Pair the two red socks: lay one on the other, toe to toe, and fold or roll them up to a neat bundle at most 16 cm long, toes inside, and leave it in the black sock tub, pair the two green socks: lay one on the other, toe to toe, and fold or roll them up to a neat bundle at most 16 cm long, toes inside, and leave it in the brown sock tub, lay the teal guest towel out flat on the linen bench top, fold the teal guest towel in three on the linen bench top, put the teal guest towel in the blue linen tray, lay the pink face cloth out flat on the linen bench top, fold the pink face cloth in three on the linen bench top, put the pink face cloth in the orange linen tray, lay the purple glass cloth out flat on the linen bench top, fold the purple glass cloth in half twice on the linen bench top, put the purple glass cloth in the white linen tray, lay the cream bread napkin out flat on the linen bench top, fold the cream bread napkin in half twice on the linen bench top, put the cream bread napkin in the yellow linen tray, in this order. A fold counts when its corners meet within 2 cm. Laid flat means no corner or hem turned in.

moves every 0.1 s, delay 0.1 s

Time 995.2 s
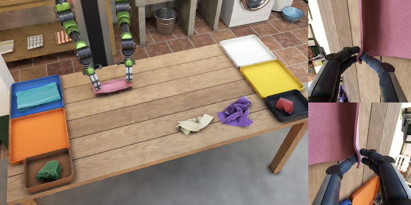C548 R401827578539570440538429441001t500492647i512509647m488511648e346759677 L452826595504571429497571571000t500507645i512492647m488493647e437759706

R499514507 L498514508
R498516510 L498516511
R497516512 L497516513
R496514514 L496514515
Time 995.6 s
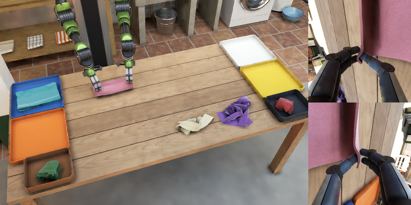C548 R400831580539570441538429441001t500492647i512509647m488511648e346759677 L451831597504571429497571571000t500507645i512492647m488493647e437760707

R495512516 L495512516
R494509519 L494508517
R494506520 L494507520
R494504521 L494504520
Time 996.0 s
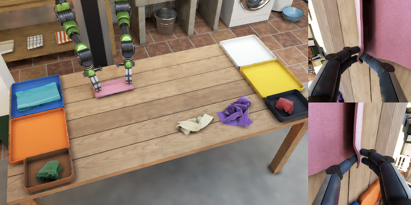C548 R399835584539570440538429441001t500492647i512509647m488511648e344761681 L450835601503571429497571571000t500507645i512492647m488493647e436762712

R494503521 L494504521
R493502522 L493502521
R493502521 L493502521
R493501519 L494501520
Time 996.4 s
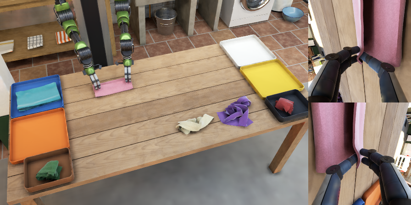C548 R397837591539570441538429441001t500492647i512509647m488511648e341764687 L448837608504571429497571571000t500507645i512492647m488493647e434765718

R494500518 L494500518
R495500515 L495500516
R496500512 L496499512
R498500507
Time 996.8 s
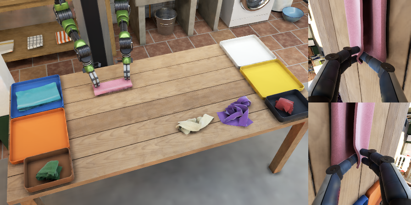C548 R395837596539570440538429441001t500492647i512509647m488511648e338767693 L446837613504571429497571571000t500507645i512492647m488493647e433767724

hold
hold
hold
R499499506 L499500505
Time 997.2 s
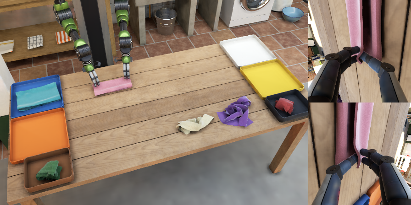C548 R395837598539570440538429441001t500492647i512509647m488511648e338767694 L445837615504571429497571571000t500507645i512492647m488493647e433767726

R498499510 L497501509
R497499513 L496502513
R497499514 L496502513
L497501509
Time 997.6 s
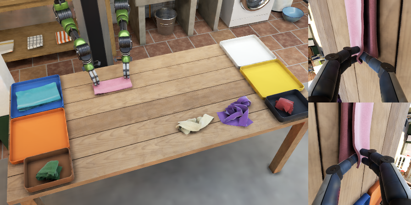C548 R394837601539570441538429441001t500492647i512509647m488511648e337768696 L445837617504571429497571571000t500507645i512492647m488493647e433768728

R499499506
hold
hold
R499499501 L500499501
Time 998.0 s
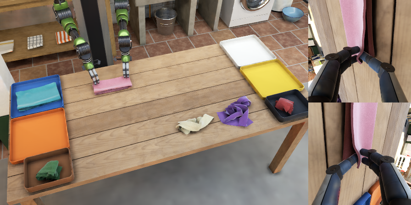C548 R394837602539570440538429441001t500492647i512509647m488511648e336768698 L444838619504571429497571571000t500507645i512492647m488493647e432768730

hold
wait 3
R500499501t500510495i500493497m500491496 L500498501t500494498i500505498m500505498
R500498501t500501497i500500499m500498498 Lt500502499i500498499m500498499
Rt500491498i500508499m500506498 Lt500510500i500491500m500491500
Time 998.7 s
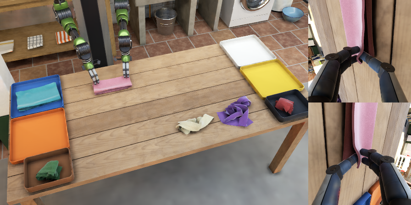C548 R393837603539570440538429441001t500492647i512509647m488511648e335768699 L444838619504571429497571571000t500507645i512492647m488493647e432768730

R500498501t500489498i500510499m500509499 L499498501t500513500i500489500m500489500
Rt500488500i500510500m500510500 Lt500511501i500490501m500490501
Rt500494500i500506500m500506500 Lm500494500
Ri500502500m500502500 Lt500502500i500498500
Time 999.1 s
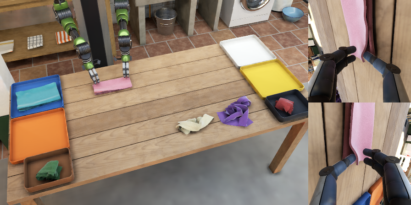C548 R394837603539570440538429441019t500482645i512517646m488517646e335768699 L444837619504571429497571571018t500519645i512483647m488483647e432768730

Lm500499500
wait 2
R498499504 L499499504t500500501
R497498508 L498498508
R496498514 L496498514
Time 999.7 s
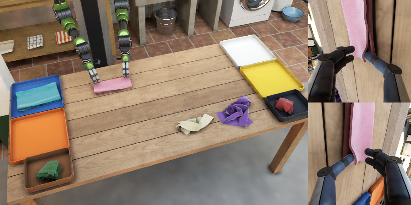C548 R393837603539570441538429441023t500479645i512519646m488519646e335768699 L444837619504571429497571571022t500520645i512481647m488480647e432768731

R495497518 L494497518
R494497521 L493498521
R493498522 L493498521501499500500
R493497521502501502500 L493497521503499500500
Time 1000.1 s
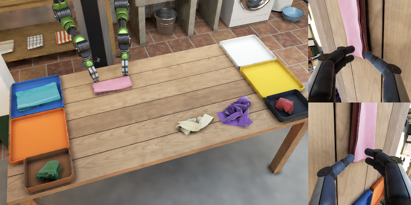C548 R392836608539570440538429441023t500479645i512519646m488519646e333769703 L442837625504571429497571571022t500520646i512481647m488480647e431769736

R494496519505502503500 L494495519505498500500
R496493515508504505500 L495491515509496501500
R498491511511505506500 L496488510512495501500
R500489506512506507500 L497487504514494501500
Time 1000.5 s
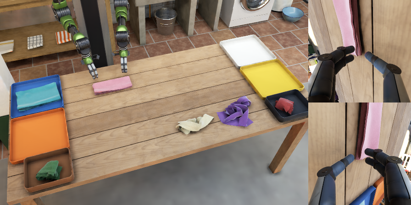C548 R390835614535575444539434436023t500479645i512519646m488519646e331770707 L440835631505575434494566575022t500520646i512481647m488480647e431770740

R501490502513506507500 L498488500515494501500
R502490499514506507500 L498489497515494502500
R504491496514505507500 L497490494515494502500
R505491494513505506500 L497491491514495502500
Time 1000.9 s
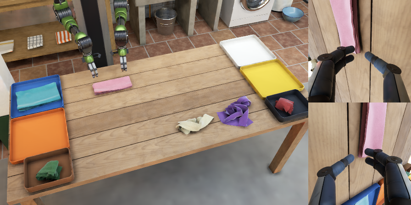C548 R390832615525585453539447425023t500479645i512519646m488519646e335769701 L440832631508585448488553584022t500520646i512481647m488480647e431769733

R505492492512505506500 L497493490513495502500
R505493492510504505500 L498495490511496502500
R504495493507503504500 L498496492508497501500
R503497496504502502500 L499497495505498501500
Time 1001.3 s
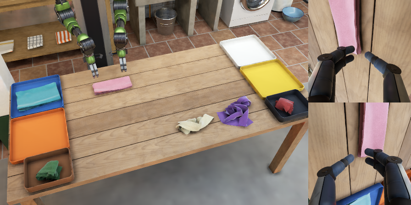C548 R392830612517591463538459417023t500479645i512519646m488519646e341766692 L439830628508591460482540590022t500520646i512481647m488480647e432766722

hold
hold
hold
hold
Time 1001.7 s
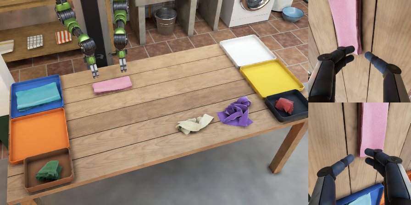C548 R392830612516592465537462415023t500479645i512519646m488519646e343764689 L439830627508593463481538591022t500520646i512481647m488480647e432765718

hold
R500500498501500500500t500491500i500509500m500509500 L501500497501500500500t500508500i500492500m500493500
R501500495502500501500t500487500i500513500m500513500 L502501495t500513500i500487500m500487500
R501502491502501501500 L504502491502500500500i500488500
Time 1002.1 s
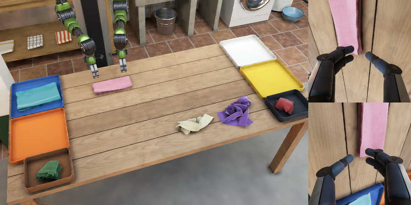C548 R392830611515593466537462415031t500475645i512523646m488523646e343764688 L439830626508593464481537591029t500524646i512478647m488478647e432764717

R502504487503501501500 L505504488503499501500
R502506487504501501500 L505506486504499501500
R503507487504501502500 L505508486505499501500
R503510489505501502500 L504510488505499501500
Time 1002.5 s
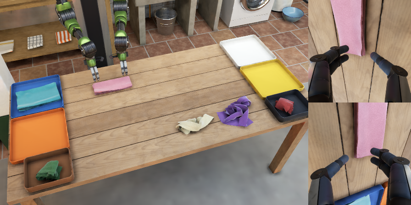C548 R393831607514594469537466413048t500467645i512532646m488532646e346762683 L441831622508594467480534592048t500533646i512468647m488468647e433762711

R503512491505501502500 L503512491505499501500
R502514493505500502500 L503514494505500501500
R501514495505500502500 L502514496505500501500
R501514497504500502500 L501514497505500501500
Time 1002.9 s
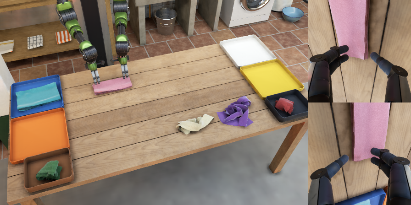C548 R394836604511596474537472412049t500466645i512532646m488532646e350758676 L442836619507596473479528594048t500533646i512468647m488468647e434758703

R500513499504500502500 L501513498504500501500
R500511500 L500511499503500501500
R500508500502500501500 L500508500502500500500
L500504502502500500500
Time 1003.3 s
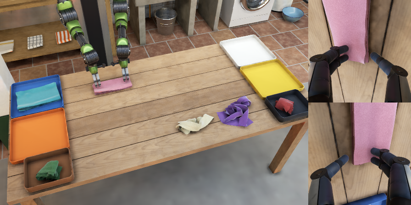C548 R394840603509597478538476410049t500466645i512532646m488532646e353754670 L442840618505597477478523595048t500533646i512468647m488468647e435753696

hold
hold
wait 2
R500501500 L500501500
R500503499 L500503500
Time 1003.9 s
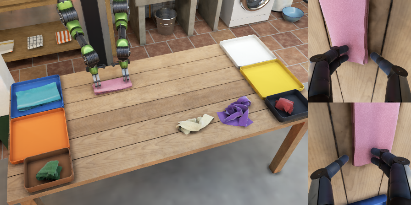C548 R394841603509597479538477410049t500466645i512532646m488532646e354752669 L442841618506598479479522595048t500533646i512468647m488468647e435752695

R500504499 L500504500
R500504499 L500503500
hold
L500500500
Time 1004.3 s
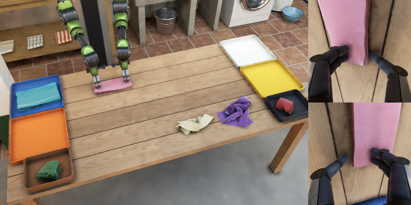C548 R394843603509597479538477410049t500466645i512532646m488532646e355751668 L442843618506598479479522595048t500533646i512468647m488468647e435751693

hold
hold
Lt500501499
hold
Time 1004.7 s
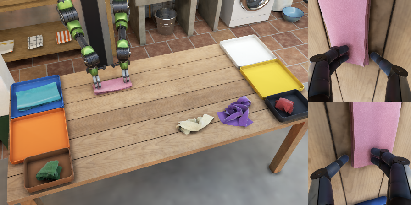C548 R394843603509597479538477410049t500467645i512532646m488532646e355751667 L442843618506598479479522595049t500533646i512468647m488468647e435750693

Rt500504500i500496500m500496500 Lt500495500i500504500m500504500
R500500499t500505500i500495500m500495500 L500500500t500495500i500505500m500505500
R501500497 L501500498i500505500m500505500
R501500496t500505500i500495500m500495500 L501500496t500495500i500505500m500505500
R501500495t500505500i500495500m500495500 L502500495t500495500i500505500m500505500
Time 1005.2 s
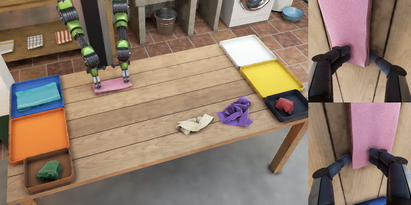C548 R395843602509597479538477410040t500471645i512528646m488528646e355750666 L443843617506598479479522595040t500529645i512472647m488472647e435750692

R501500495i500495500 L502500494t500495500i500505500m500505500
R501500495t500505500i500496500m500496500 L502500495t500495500i500505500m500505500
R502500495t500505500i500496500m500496500 L502500495t500495500i500505500m500505500
R501500496i500496500m500496500 L502500496t500495500i500505500m500505500
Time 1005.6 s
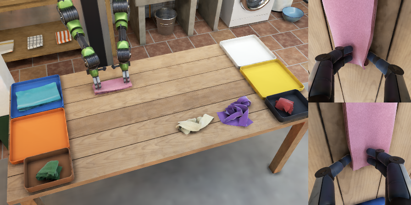C548 R395843600509597479538477410030t500476645i512522646m488523646e357747663 L443843615506597478479522595029t500524646i512478647m488477647e436747688

R501500497t500505500i500496500m500496500 L501500497t500495500i500505500m500505500
R500500498t500505500i500496500m500496500 L501500498t500494500i500505500m500506500
Rt500505500i500496501 Lt500499500i500505500m500506500
Rt500505500i500496501m500497501 Li500506499m500507499
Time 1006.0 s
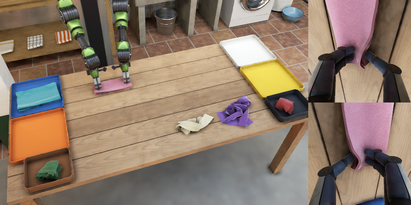C548 R396843599509597479538477410021t500481646i512518646m488519646e359744660 L444843614506597478479522595022t500520646i512482647m488480647e436743685

Rt500506499i500495500m500496500 Li500506500m500507499
Rt500507500i500494500 Lt500499499i500506500m500507499
Rt500502499i500494499m500495500 Li500506499m500507499
Ri500498499 Li500507499m500507499
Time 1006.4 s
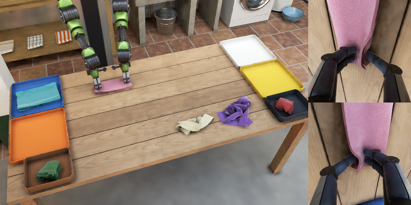C548 R396843598509597479538477410016t500483647i512516647m488517646e359743660 L444843613506597478479523595021t500523646i512485648m488484648e437742684

R498501502m500495500 Li500508499m500508499
Rm500494500 Lt500499500m500503499
Rt500504499i500497499m500498499 Lt500496499i500505498m500505498
Rt500508498i500495499m500495498 Lt500492498i500507497m500508497
Rt500510496i500493498m500493497 Lt500490497i500508496m500509497
Lt500491497
